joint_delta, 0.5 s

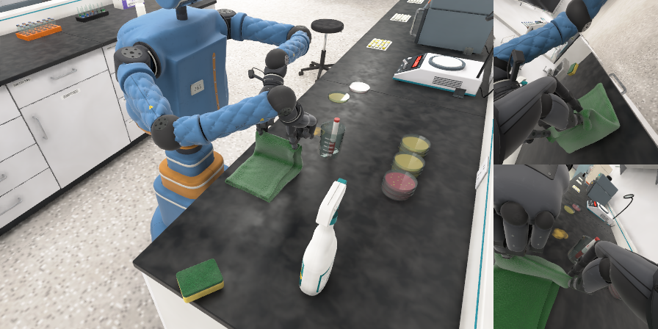R joints 82 32 -57 76 95 -80 -38, 598 -142 120, 0 3 -100, 22 97 2, 0, tips 15 35 125, 24 52 125, 6 45 63, -14 43 56. L joints 93 12 -84 97 75 -48 6, 480 -138 122, 17 -16 -97, -16 97 -19, 0, tips 14 -36 124, 24 -52 125, 6 -45 64, -14 -42 56. Torso joints 319. Camera 897 -881 693, -42 64 -64, 85 53 -2

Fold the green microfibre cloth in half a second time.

R453582500527530519433500t503516495i499486494m500500501r500500500 L430433484453395585555500t504486496i499514494m500500500r500501501 T499
